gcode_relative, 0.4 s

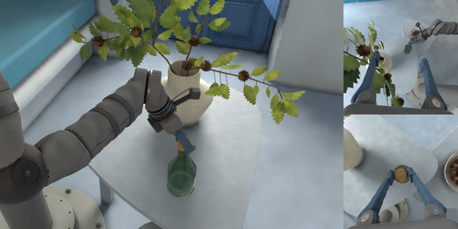R 486 -292 671, 46 -1 -89, -1 -100 1, 38. L 479 55 976, 26 -72 -65, -94 -33 0, 124. Camera 136 -844 1318, 37 67 -64, 89 -45 4

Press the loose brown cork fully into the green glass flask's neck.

T1 G91 G1 X0.1 Y-0.4 Z8.1 A0.0 B0.0 C0.0 S28.6
T2 G91 G1 X0.0 Y-0.1 Z0.0
